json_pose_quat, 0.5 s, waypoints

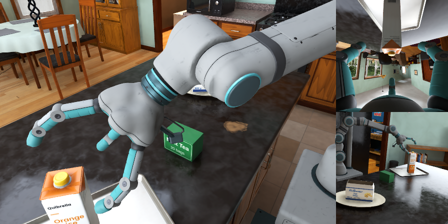R 463 566 270, 48 58 -66, -46 81 37, 155, tips 0 -87 179, 76 44 179, -76 44 178. Camera 153 708 571, 52 -66 -55, -80 -61 -2
{"arm": {"position": [0.463, 0.566, 0.270], "rotation": [0.314, -0.164, 0.897, 0.265], "gripper": 0.155, "thumb": [0.000, -0.087, 0.179], "index": [0.076, 0.044, 0.179], "middle": [-0.076, 0.044, 0.178]}}

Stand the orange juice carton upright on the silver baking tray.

{"arm": {"position": [0.435, 0.533, 0.317], "rotation": [0.312, -0.164, 0.898, 0.263], "gripper": 0.154, "index": [0.076, 0.043, 0.179], "middle": [-0.076, 0.044, 0.179]}}
